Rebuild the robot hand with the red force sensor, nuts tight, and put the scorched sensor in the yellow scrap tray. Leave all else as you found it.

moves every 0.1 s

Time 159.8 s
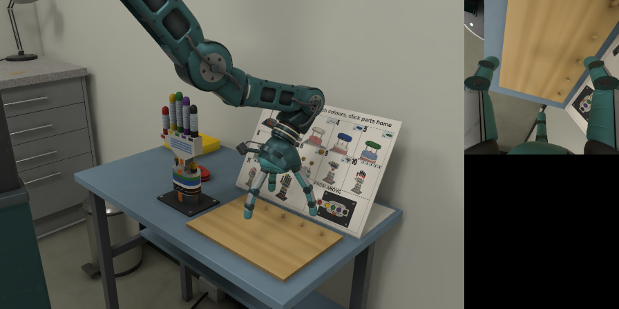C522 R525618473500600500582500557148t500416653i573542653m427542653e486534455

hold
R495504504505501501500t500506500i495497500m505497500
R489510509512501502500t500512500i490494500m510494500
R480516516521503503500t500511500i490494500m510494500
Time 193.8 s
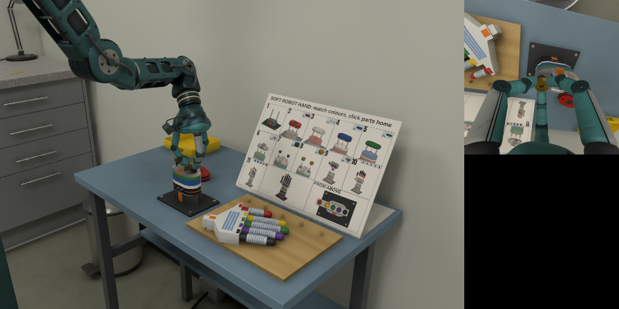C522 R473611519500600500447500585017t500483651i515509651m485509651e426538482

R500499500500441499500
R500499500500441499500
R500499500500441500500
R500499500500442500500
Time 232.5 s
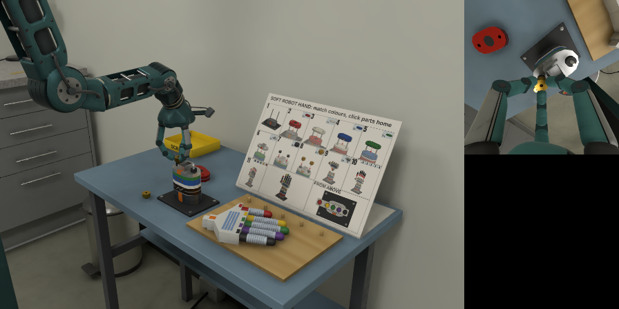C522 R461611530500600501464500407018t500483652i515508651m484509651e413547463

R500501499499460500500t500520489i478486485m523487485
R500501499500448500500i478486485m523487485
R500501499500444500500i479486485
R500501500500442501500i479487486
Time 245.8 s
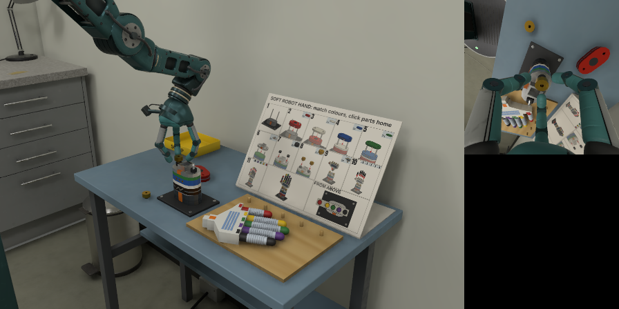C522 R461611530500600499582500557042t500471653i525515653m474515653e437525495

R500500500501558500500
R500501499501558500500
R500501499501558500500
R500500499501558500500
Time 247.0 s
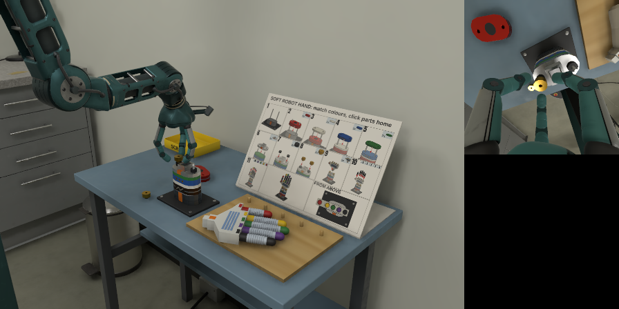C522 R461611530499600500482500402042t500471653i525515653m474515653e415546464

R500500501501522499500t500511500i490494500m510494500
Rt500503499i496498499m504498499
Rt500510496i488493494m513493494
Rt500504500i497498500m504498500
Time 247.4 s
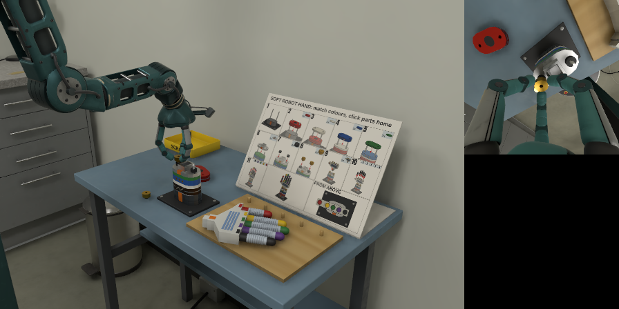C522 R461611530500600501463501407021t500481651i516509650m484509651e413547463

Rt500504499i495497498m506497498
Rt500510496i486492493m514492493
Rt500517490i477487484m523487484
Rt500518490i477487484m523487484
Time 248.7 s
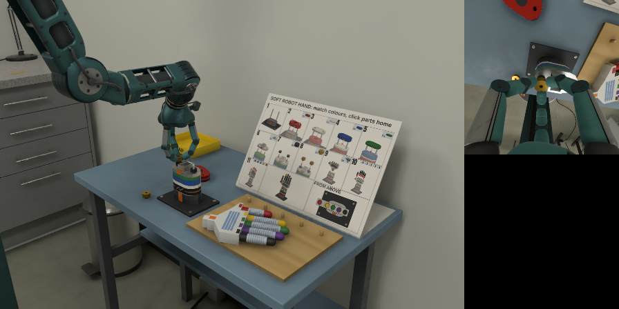C522 R461611530500600500556500417017t500482651i514508650m485509650e422543469

R500500499499441501500
R500500499499442500500
R500500499499442500500
R500500499499442501500
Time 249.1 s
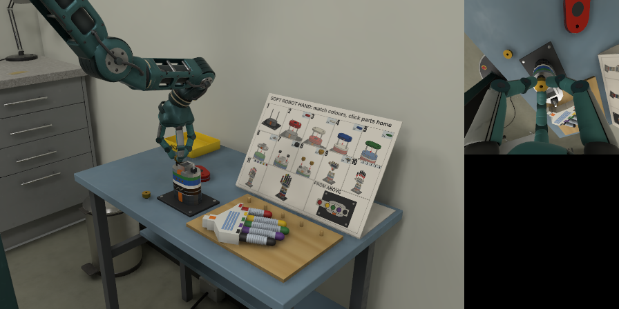C522 R461611530500600500599500486017t500483651i514508650m485509650e433536481

R500500499499442501500
R500500499499442500500
R500500499500442500500
R500499499500442500500
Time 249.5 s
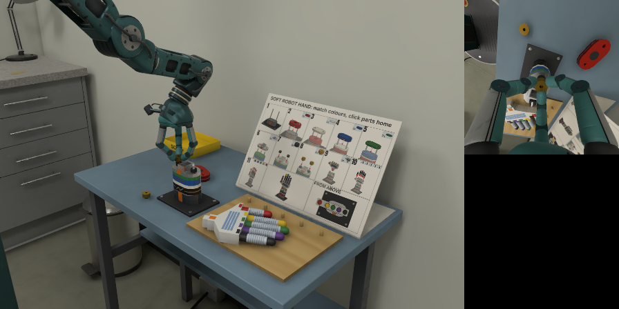C522 R461611530500600500577500564017t500483650i514508650m485509650e438526493

R500499499500442500500
R500500499499442499500
R501500499499442499500
R501500499500442499500
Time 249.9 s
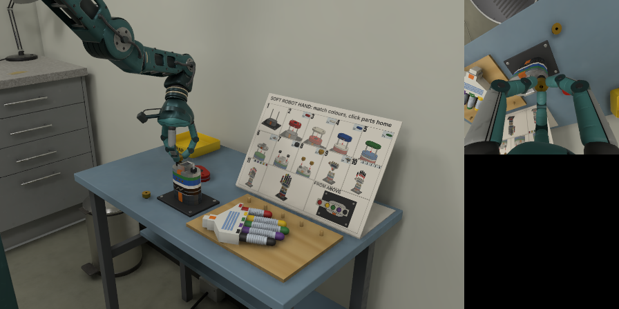C522 R461611530500600500515500599017t500483650i514508650m485509650e431527496

R501500499500442499500
R501500499500442499500
R501500499500442499500
R501500500500442500500
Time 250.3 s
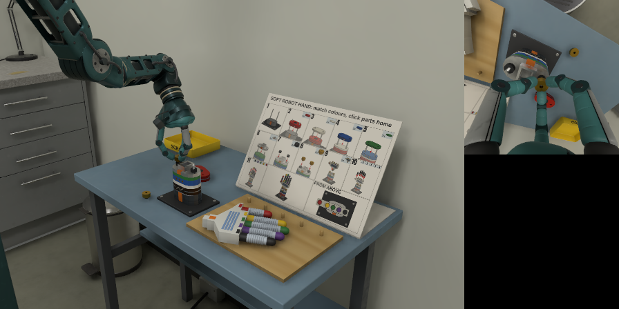C522 R461611530500600500430500571017t500483650i514508650m485509650e421537487

R500500500500442500500
R500500500500442499500t500516492i478488485m523487485
R500500500501442499500
R500500500501442500500
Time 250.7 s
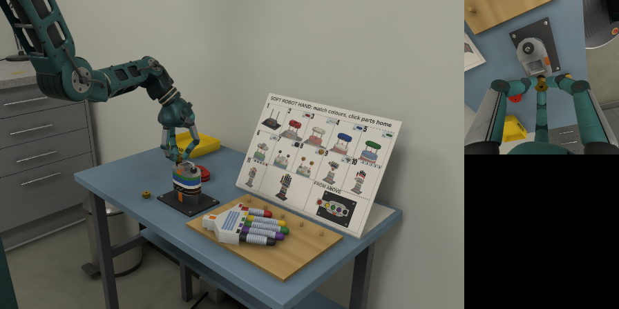C522 R461611530500600500400500496017t500483651i514508650m485509650e414544473

R500500500501445500500i478489486
R500500500501449500500i478489486
R500500500500458500500t500510495i486493492m514492492
R500500500500477499500t500502499i497499499m503499499
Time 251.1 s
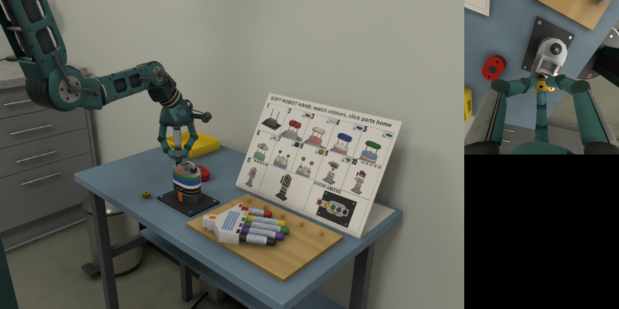C522 R461611530500600500424500436018t500482651i514508650m485509651e411547464

Rt500499500i501500500m499500500
R500500500501499500500t500498500i501501500m499500500
Rt500498500i501501500m499501500
Rt500498500i501501500m498501500
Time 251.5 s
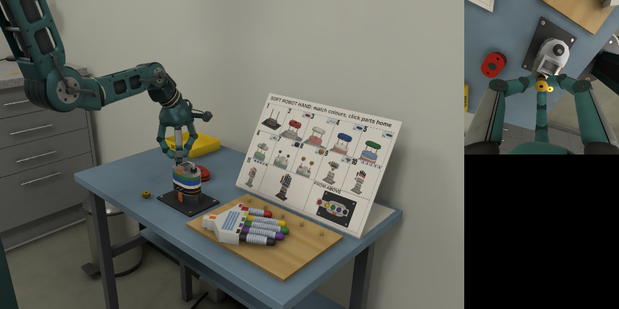C522 R461611530500600501425501434023t500480651i517510651m483510651e411547463

Rt500493500i507504500m494504500
Rt500493501i508505501m493504501
Rt500494501
Rt500497501
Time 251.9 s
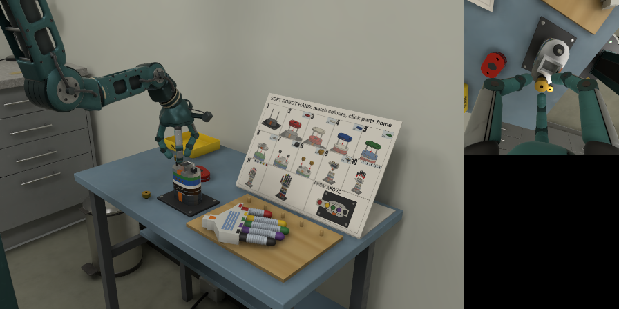C522 R461611530500600501425501434038t500473652i524514652m476514652e411547463

R499500499499507500500t500498501m498501501
R499500499499526500500
R500500500500543500500
R501500501500553500500
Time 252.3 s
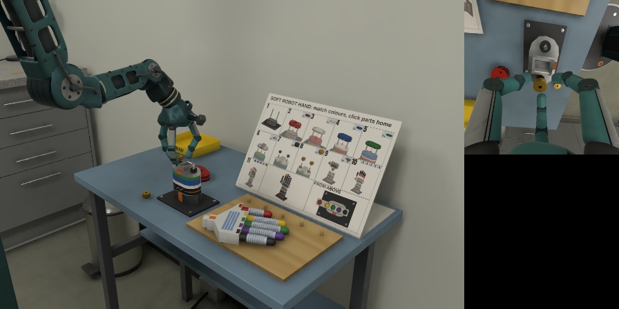C522 R461611529500600500405500470041t500471653i525514652m475514653e411546466

R500500502500556500500
R500500502500558500500
R500500501500558500500
R501499500499558500500
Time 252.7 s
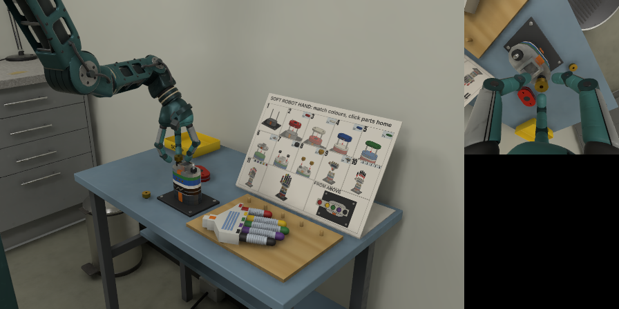C522 R461611530500600501409500540041t500471653i525514652m475514653e416542478

R500499500499558500500
R500499501499559501500
R500500500500558501500
R500500500500558501500
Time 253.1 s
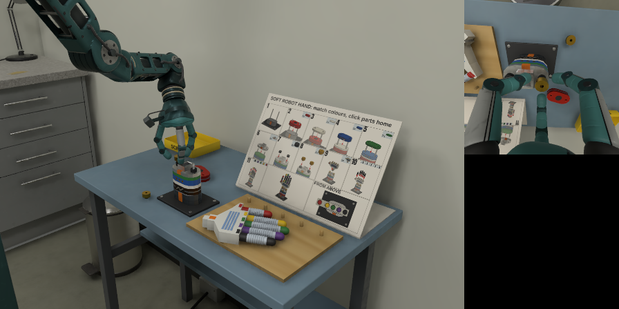C522 R461611530501600500478500598041t500471653i525514652m475514653e425533491

R500500500500558501500
R501499500500558501500
R501499499500558501500
R500499500500558501500
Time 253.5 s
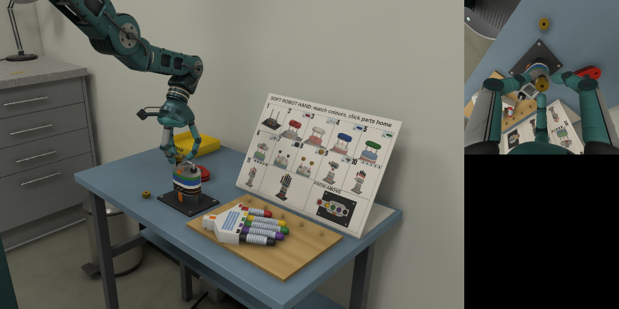C522 R461611530501600499557500582041t500471653i525514652m475514653e435525497

R500500500500559501500
R500500500501558500500
R501500499501558500500
R500500499501558500500
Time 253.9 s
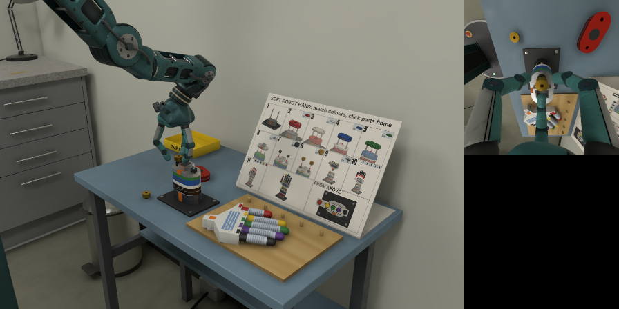C522 R461611530500600499599500513041t500471653i525514652m475514653e437530488

R500500500501558500500
R500501500501558500500
R500501499501558500500
R500500499501558500500
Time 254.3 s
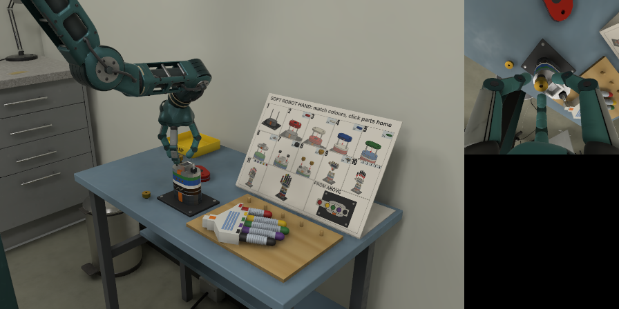C522 R461611530500600499576500436041t500471653i525514652m475514653e430539476

R500500499501558500500
R499500500500558500500
R499501500500557499500
R500501500500554499500
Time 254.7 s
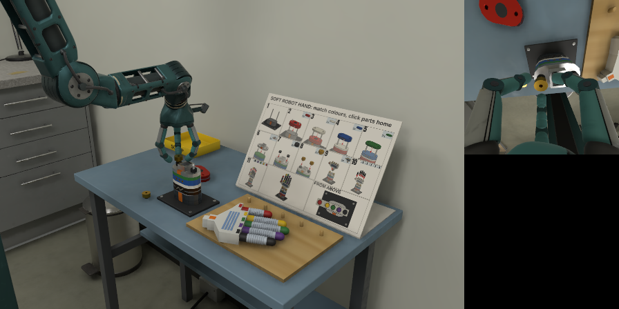C522 R461611530499600500505500400041t500471653i525514652m475514653e418545466

R500501500500551499500t500501500m501499500
R500500501501537499500t500507500i495497501m506496500
R500500501501517499500t500512500i491495501m510494500
R500500500t500508500i490494500m506496500
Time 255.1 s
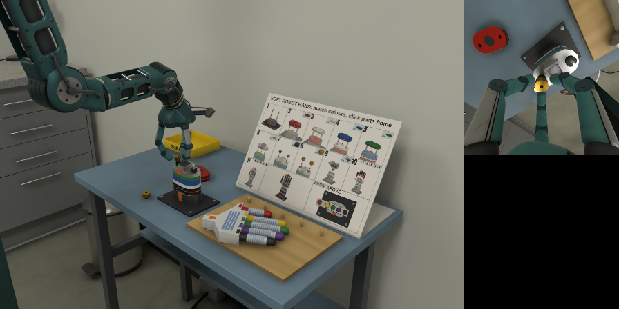C522 R461611530499600501463501407031t500477653i521512653m480512653e413547463

Rt500505498i494496497m507496497
Rt500512495i486492492m516491492
Rt500518491i480488487m523487486
Rt500519491i479488488m523487486
Ri480488488
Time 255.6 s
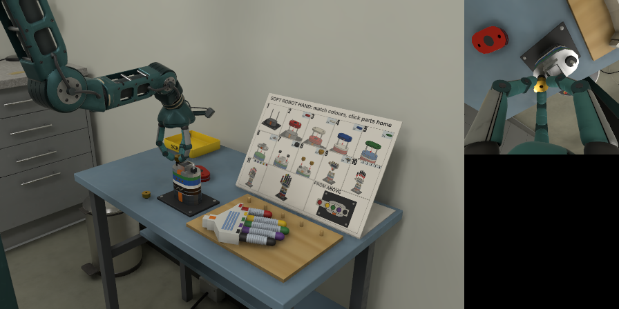C522 R461611530499600501463500407018t500482652i515509651m485509651e413547463

Rt500519490i480488487m523487486
Ri479488487m523486485
Rt500520490
Rt500520489i479487486m524486484
Ri478487486
Rm524485484
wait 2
R501499500499480500500
R501499500499460500500
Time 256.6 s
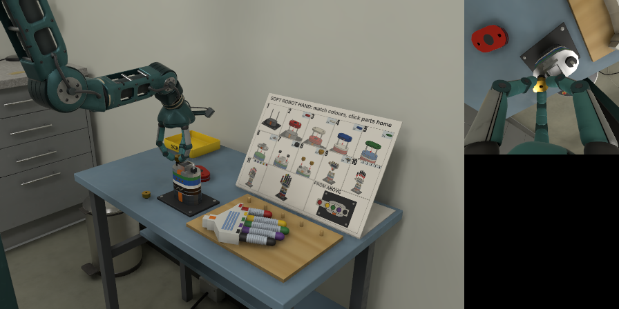C522 R461611530500600500473500404017t500482652i514508651m485508651e414547463

R501499500500448500500
R500498500501444500500
R500498500501442500500
R500498500500442501500
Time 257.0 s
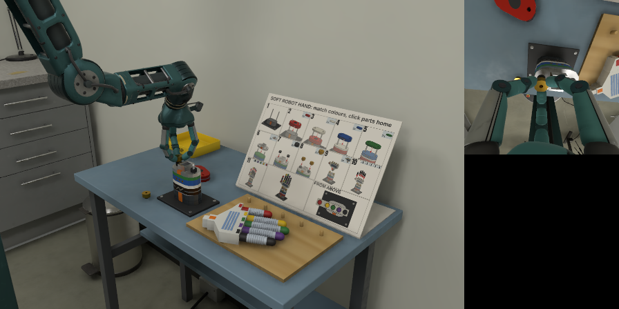C522 R461611530501600500547500412017t500482652i514508651m485508651e422544469

R500498500499441501500t500521489i479486486m523485484
R500498500499441501500i479486486m523485484
R500498500500441501500i479486486m523485484
R500498500500442501500i479486486m523485484
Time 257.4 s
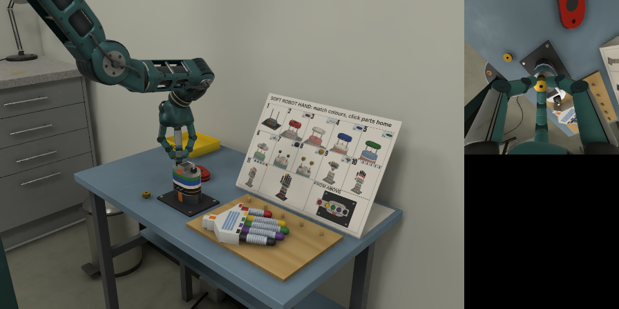C522 R461611530500600500597500475017t500482652i514508651m485508651e433536480

R500498500499442500500i479486486m523485484
R500498500499441500500i479486486m523485484
R500498499499441500500i479486486m523485484
R500498499499442500500i480486486m523485484
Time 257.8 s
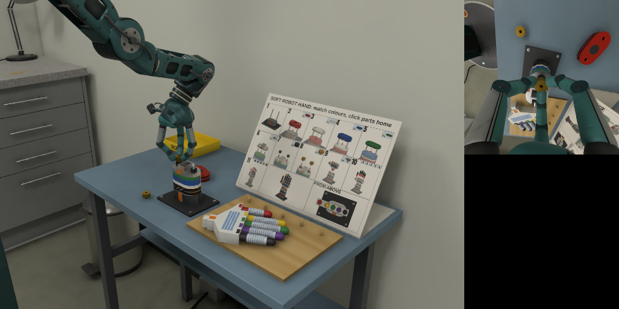C522 R461611530500600501583500555017t500482652i514508651m485508651e438526493

R500498499499442499500t500521488i479486486m523485484
R500498499499442499500i479486486m523485484
R500498499499442500500i479486486m523485484
R500498499500442500500i479485486m523484484
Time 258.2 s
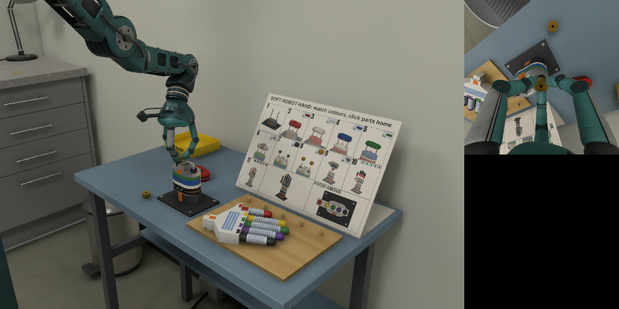C522 R461611530500600500526500597017t500483652i515508651m485508651e431527496

R500498499500442499500i480485486m523484484
R500498499500442499500i480485486m523484484
R500498499500442499500i479485486m523484485
R500497499500442499500i480485486m523484484
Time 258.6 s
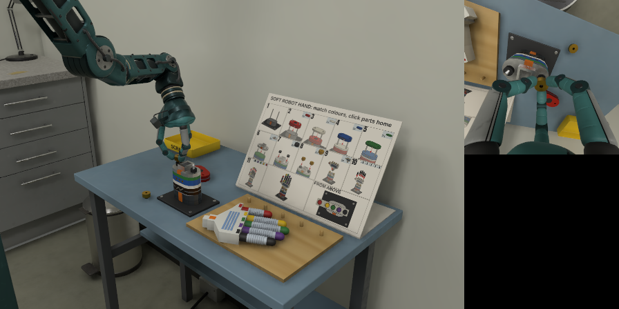C522 R461611530500600500438500578017t500483652i515508651m485508652e421537487

R500497499500442499500i480485486m523484484
R500498499500442499500i480485486m523484484
R501498499501442500500i480485486m523484484
R501497499501442500500i480485486m523484484
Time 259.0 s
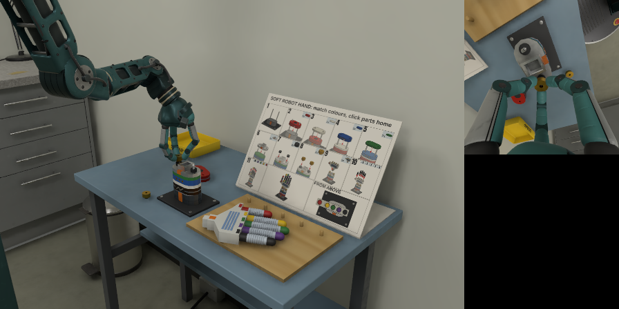C522 R461611530500600500400500507017t500483652i515508651m485509652e414544473

R501497499501444500500i480485486m523484484
R501497499501447500500i480485486m523484483
R501497499501458499500i480485486m523484483
R501498499501478499500i480485486m523484483
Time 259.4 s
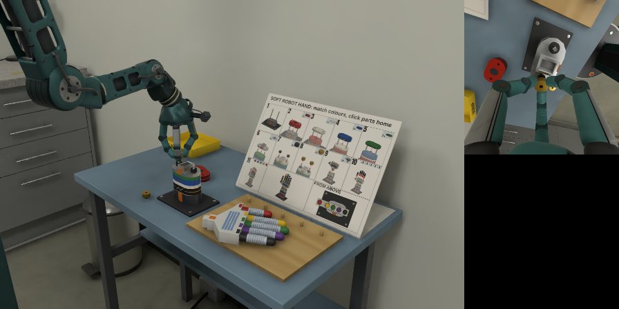C522 R461610530500600500421500438017t500483652i514508651m485509652e411547464

R501500500501493500500i480485486m523484483
Ri481485486m523483483
Ri481485486m523483484
R500498500i481485486m523483484
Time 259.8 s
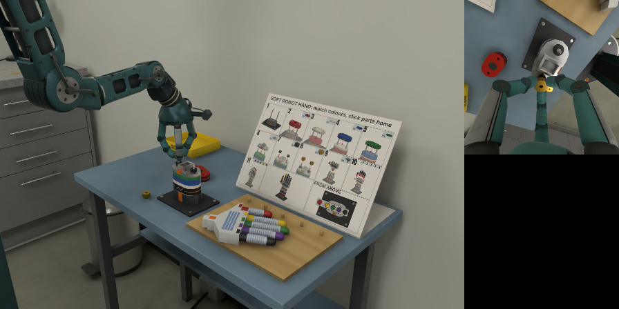C522 R461610530501600500426501433017t500483652i514508651m485508652e411547463

R500492500i481485487m523483484
R497487503500500501500i481485487m523483484
R490487509500497502500i481484487m522483484
R481492519500493501500i481484487m522483484
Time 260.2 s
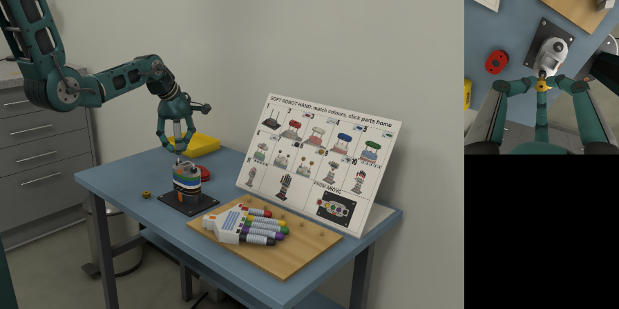C522 R460606531501600500427501432017t500483652i514508651m485508652e411547464

R472499527500490501500i481484487m522483484
R468510531500489501500i481484487m522483484
R470522530500490501500i481484487m522483484
R478533523500492500500i481484487m522483484
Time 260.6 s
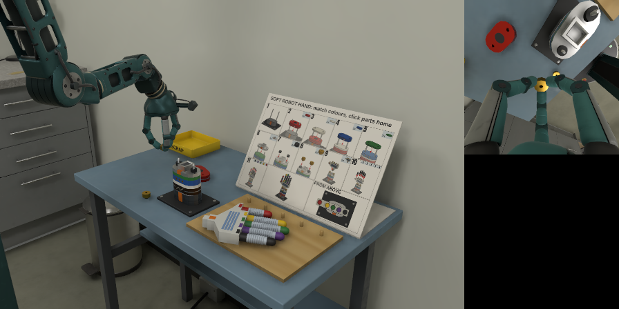C522 R448609543500600500437500422017t500483652i514508651m485508652e410546469

R488542512500495500500i481484487m522483484
R495547504i481484487m522483484
R499547500i481484487m522483484
R500543499i481484487m522483484
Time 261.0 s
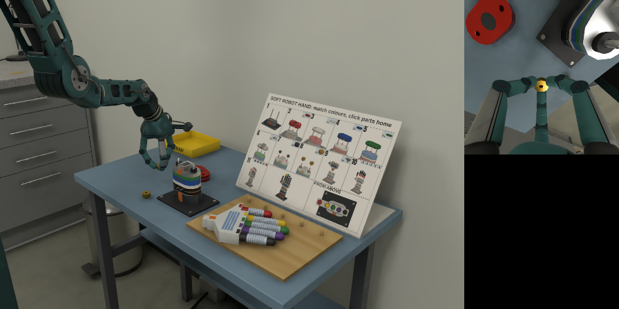C522 R445627546500600499441499419017t500483652i514508651m485508652e412544476

R501534499i482484487m522483484
R500523500501500500500i482484487m522483484
R500513500i482484487m522483484
R500507500i482484487m522483484
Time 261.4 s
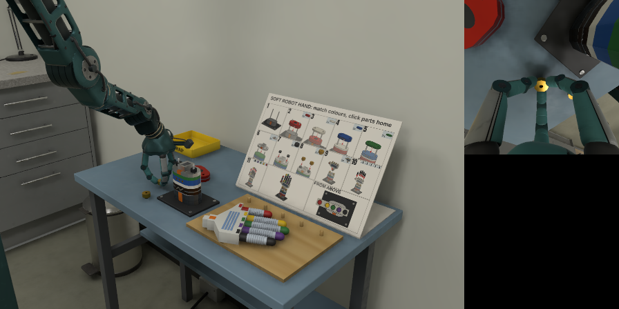C522 R445638546500600500441500419017t500483652i514508651m485508652e415540483

R500506499i482484487m522483484
R500505500i482484487m522483484
Ri482484487m522483484
Ri482484487m522483484
